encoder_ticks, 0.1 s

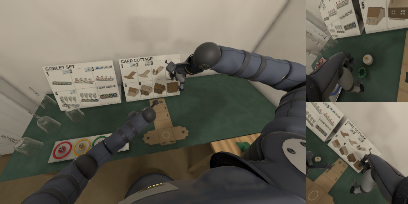R joints 78 72 -70 133 61 -81 61, 461 -261 304, 0 0 -100, 100 0 0, 29, tips 16 17 107, 16 77 107, 6 44 74, -10 40 66, -21 39 60. L joints 36 -4 -69 80 -4 -106 100, 481 -47 32, 0 1 -100, -78 -63 0, 29, tips 16 -16 107, 16 -77 108, 6 -44 74, -10 -41 66, -21 -39 60. Torso joints 748. Base. Head -20 51. Camera 122 -26 673, 59 -21 -78, -34 -94 0
2934,2865,1257,3560,2747,1130,2740,29,16,17,107,16,77,107,6,44,74,-10,40,66,-21,39,60,2462,2004,1261,2954,2002,837,3190,29,16,-16,107,16,-77,108,6,-44,74,-10,-41,66,-21,-39,60,748,0,0,2048,1820,2633

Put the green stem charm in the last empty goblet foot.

2934,2866,1257,3560,2747,1131,2740,29,16,17,106,16,77,107,6,44,74,-10,40,66,-21,39,60,2471,2005,1250,2949,2017,843,3201,30,15,-16,107,16,-77,108,6,-44,73,-10,-41,66,-21,-39,60,748,0,0,2048,1820,2633
